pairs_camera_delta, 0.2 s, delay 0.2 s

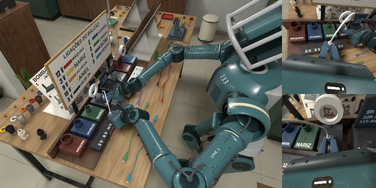R -205 21 1087, -83 34 44, 7 -73 68, 10. L -136 96 875, -62 4 78, 63 -56 53, 11. Base. Camera 886, 0 -68 -73

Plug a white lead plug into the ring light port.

R: position x=+1 y=+4 z=+4 rotation rx=-0.2 ry=+1.2 rz=-1.1 grip=-10 | L: position x=-1 y=+0 z=+1 rotation rx=-0.2 ry=+0.1 rz=-0.1 grip=-10 | base forward=+0 left=+0 turn_left=+0.0
